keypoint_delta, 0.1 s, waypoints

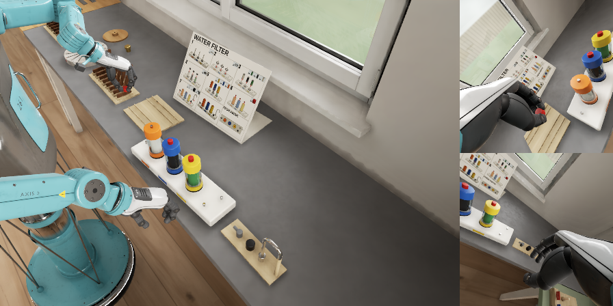R -173 683 426, 0 100 0, 91 1 41, 33, tips 15 23 124, 24 71 125, 6 71 126. L -360 690 954, 0 100 0, -94 0 -34, 8, tips 15 -35 124, 24 -56 125, 6 -60 125. Base. Camera 948, 0 73 68, 100 0 0

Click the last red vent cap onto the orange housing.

R500500501496500499504499503t500500500i500501500m500501500 L500500502507501502492501496t501489497i498505498m501506497 B523425572
